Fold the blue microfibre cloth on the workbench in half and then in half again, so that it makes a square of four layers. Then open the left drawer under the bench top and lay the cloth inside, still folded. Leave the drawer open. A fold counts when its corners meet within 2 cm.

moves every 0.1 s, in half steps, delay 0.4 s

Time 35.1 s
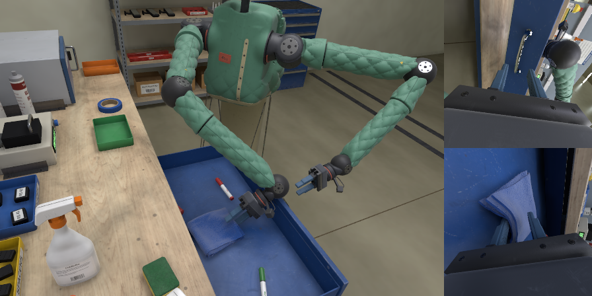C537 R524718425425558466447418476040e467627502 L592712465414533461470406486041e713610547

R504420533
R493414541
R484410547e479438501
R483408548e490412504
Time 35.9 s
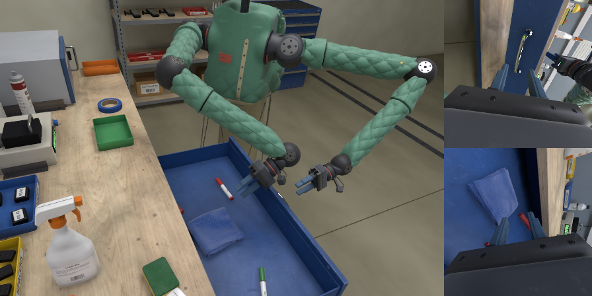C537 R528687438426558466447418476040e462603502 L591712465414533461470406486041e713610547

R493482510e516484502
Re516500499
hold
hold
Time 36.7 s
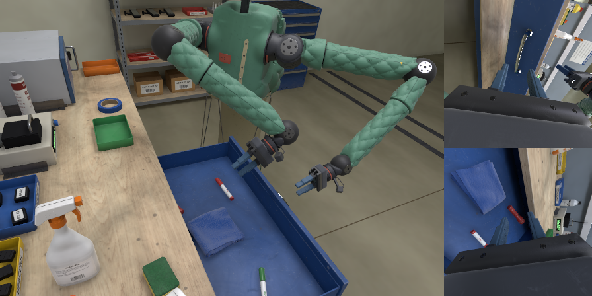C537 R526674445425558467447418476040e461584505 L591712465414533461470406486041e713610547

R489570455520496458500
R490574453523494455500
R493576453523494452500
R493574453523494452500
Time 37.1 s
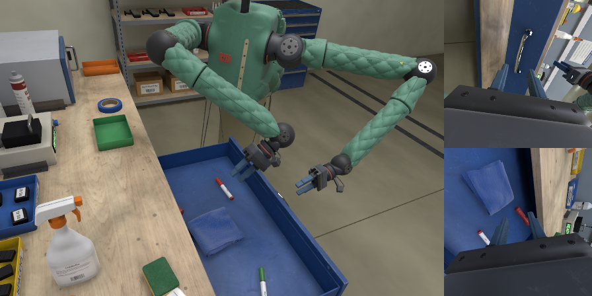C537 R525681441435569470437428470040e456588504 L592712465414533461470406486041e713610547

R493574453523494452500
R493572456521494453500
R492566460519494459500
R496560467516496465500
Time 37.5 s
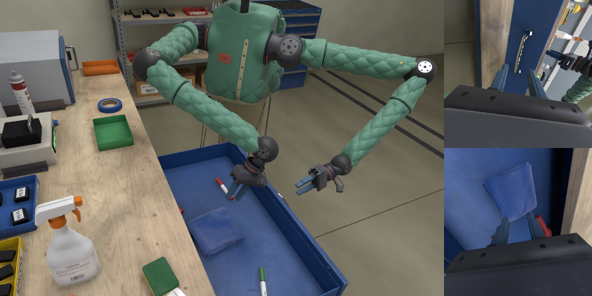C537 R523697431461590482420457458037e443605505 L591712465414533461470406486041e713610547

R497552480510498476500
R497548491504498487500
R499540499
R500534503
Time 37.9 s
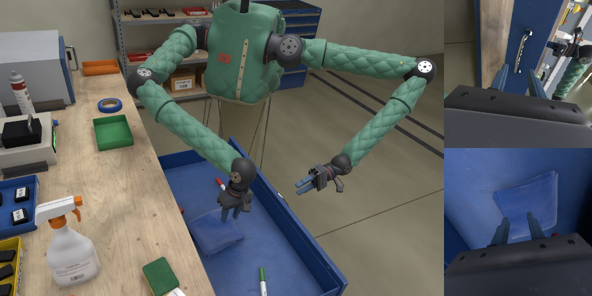C537 R522714420494600498413494450037e436628507 L591712465414533461470406486041e713610547

R500524503
R499514501
R499506501
R500500503500500500490
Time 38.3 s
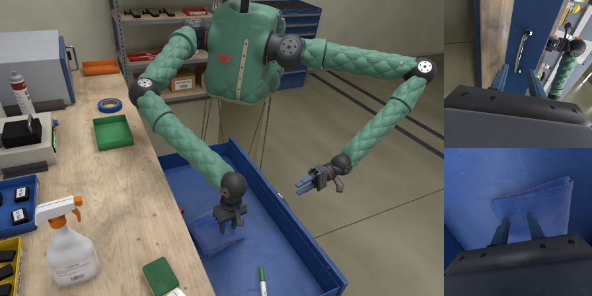C537 R522723419499600500414500449037e436635508 L592712465414533461470406486041e713610547

hold
hold
R500498503500500500503
R500498503500500500496
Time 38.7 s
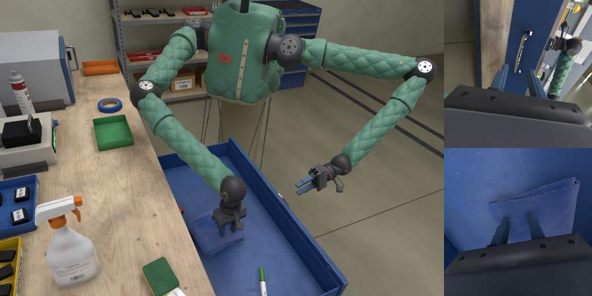C537 R522726419500600500414500449037e437636508 L592712465414533461470406486041e713610547

hold
hold
hold
R497496503499500499493
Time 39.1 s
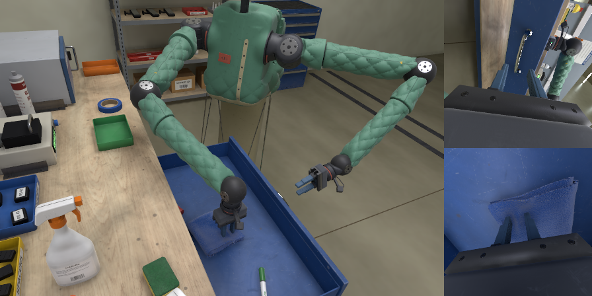C537 R522726419499600500414500449030e437637508 L592712465414533461470406486041e713610547

hold
R497498503500500500495
R500498503
R500498503500500500494
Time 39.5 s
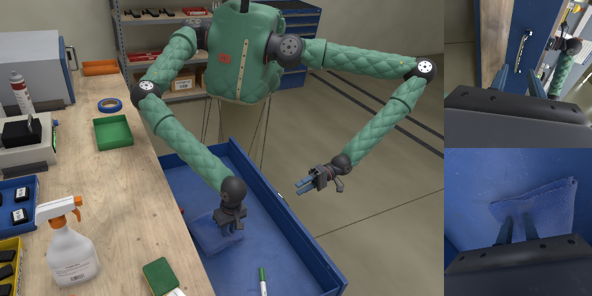C537 R522726419499600500414500449017e437637508 L592712465414533461470406486041e713610547

R500496503500500500494
hold
hold
hold
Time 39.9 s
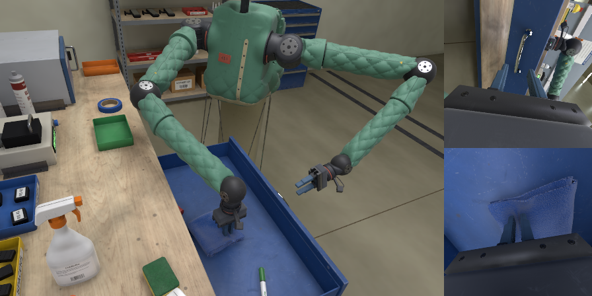C537 R522726419500600500414500449005e437637508 L592712465414533461470406486041e713610547

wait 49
R499492501
R500488503499502499500
R500482506
R501478507
R501478507
R500484506
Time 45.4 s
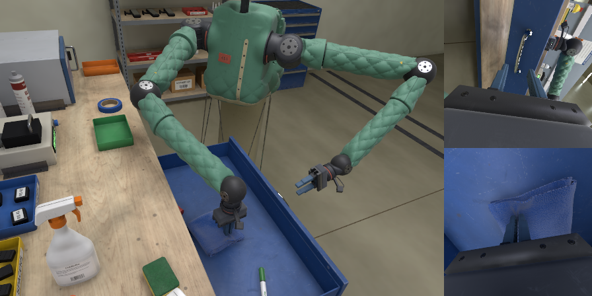C537 R522725419500600500414500450005e437636508 L592712465414533461470406486041e713610547

R499490504
hold
hold
hold
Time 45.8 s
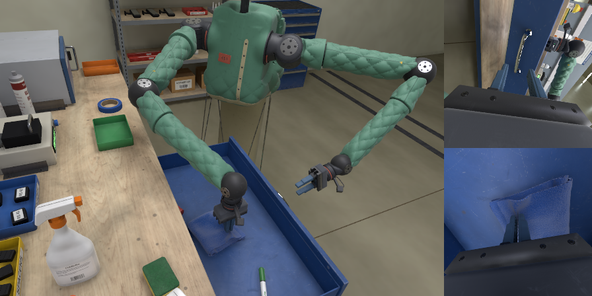C537 R522722420500600500413500450005e436635508 L592712465414533461470406486041e713610547

R500500503
R501502504
R501506504
R501508504
R501508504
R501504504500498500531
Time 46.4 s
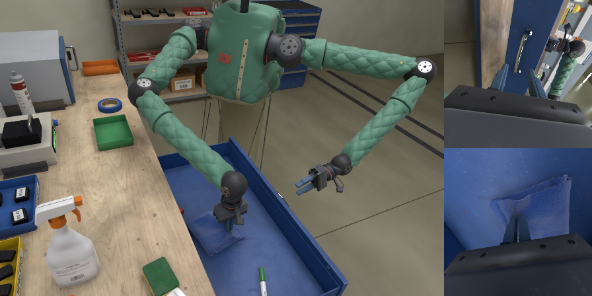C537 R522722420500600500413500450005e435634508 L591712465414533461470406486041e713610547

hold
hold
hold
hold
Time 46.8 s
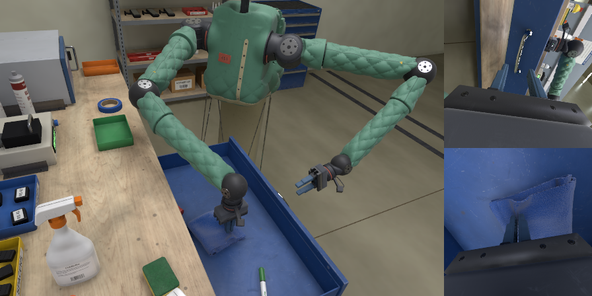C537 R523724420500600500414500450005e436636508 L592712465414533461470406486041e713610547

R499496504
hold
R500494503
R500492503500500500503
R500486503
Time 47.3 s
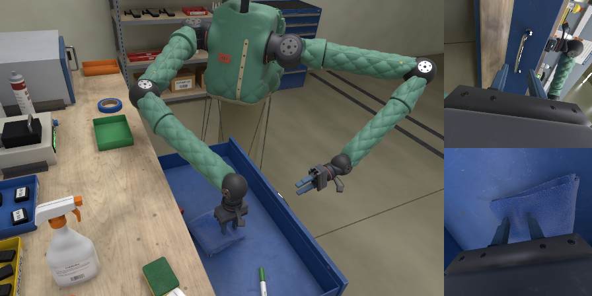C537 R523724421500600500414500449036e436636508 L592712465414533461470406486041e713610547

R500476503500500500504
R499458504
R497442506
R494426511
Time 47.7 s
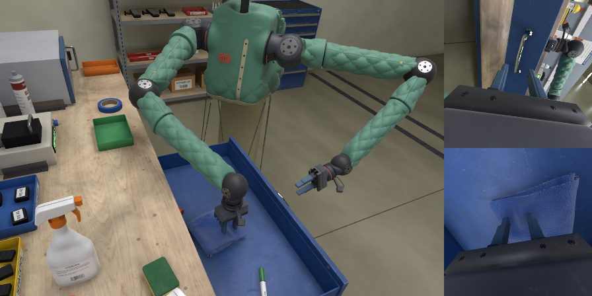C537 R523723421500600500414500449039e436635508 L592712465414533461470406486041e713610547

R491422520
R487414530
R481412538
R480412542500500500500
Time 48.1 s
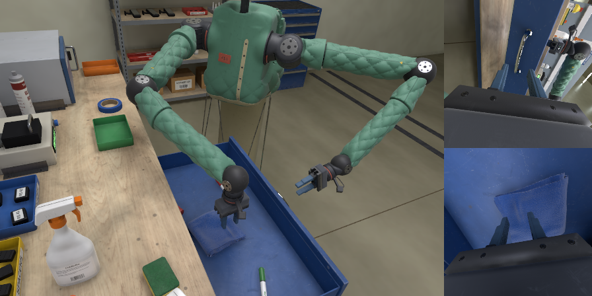C537 R523713422500600500414500449040e433629508 L592712465414533461470406486041e713610547

R480412542
R483414539
R483420537
R487440530
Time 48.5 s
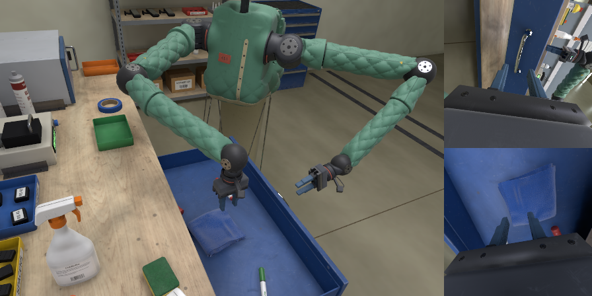C537 R520697427500600500414500449040e426621509 L592712465414533461470406486041e713610547

R491458520
R494478511
hold
hold
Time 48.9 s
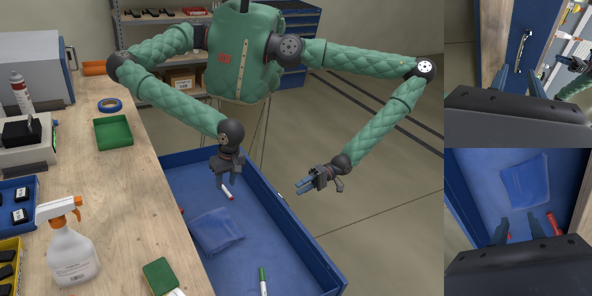C537 R516680435500600499414500449040e417612513 L592712465414533461470406486041e713610547

hold
hold
hold
hold
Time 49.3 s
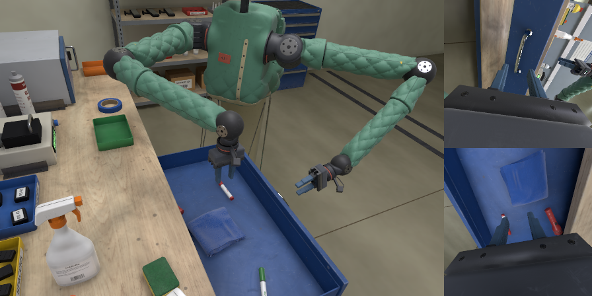C537 R516677437500600500414500449040e415609514 L591712465414533461470406486041e713610547

hold
hold
hold
hold
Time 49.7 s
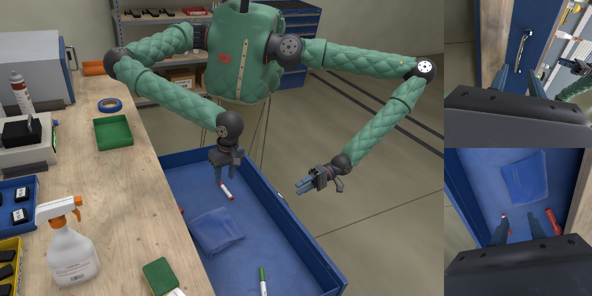C537 R516677437500600500414500449040e415609514 L591712465414533461470406486041e713610547

hold
hold
hold
hold
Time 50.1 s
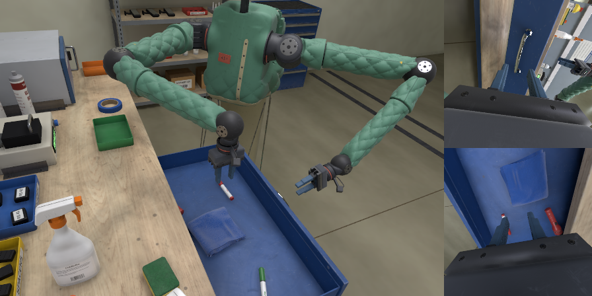C537 R516677437500600500414500449040e415609514 L591712465414533461470406486041e713610547

done
